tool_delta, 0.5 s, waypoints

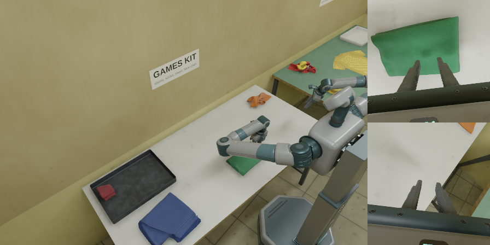R 886 1455 1641, -21 94 27, 39 -17 90, 38. L 420 1544 1275, -12 99 -10, 78 15 61, 46. Base. Camera 1625, -4 70 72, 100 6 0

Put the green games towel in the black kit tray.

R500500500500500500500 L521581508508500500500 B500500500
